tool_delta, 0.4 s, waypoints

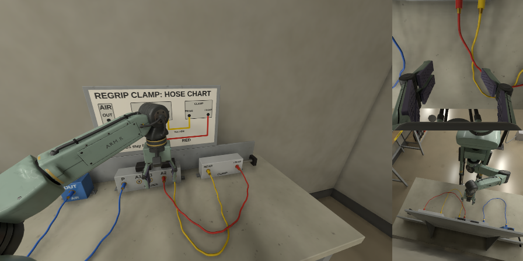R -129 340 386, -1 100 1, 97 0 24, 80. Base. Camera 499, 0 36 93, 100 0 0

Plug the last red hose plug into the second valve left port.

R484500493500499500500 B500500500
